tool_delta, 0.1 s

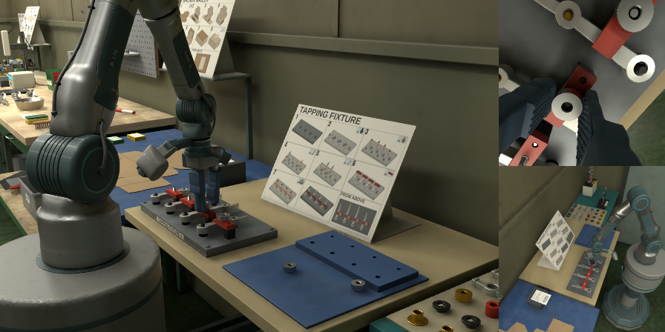R -131 495 1345, 1 100 -1, -63 0 -78, 27. Base. Camera 560, -1 28 96, 100 3 0

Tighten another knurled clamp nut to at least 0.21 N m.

R494498499500499562473 B500500500
